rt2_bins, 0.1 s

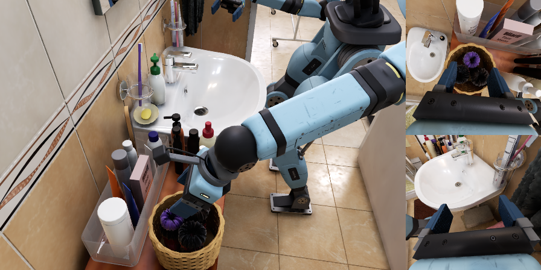R 457 -90 224, 41 85 -33, 91 -40 11, 94. L 443 861 206, 54 1 -84, 2 -100 0, 62. Camera 354 1213 701, 11 -73 -67, -99 -15 0

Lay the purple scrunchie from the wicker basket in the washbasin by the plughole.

0 128 128 128 128 128 128 0 135 128 119 128 128 130 87
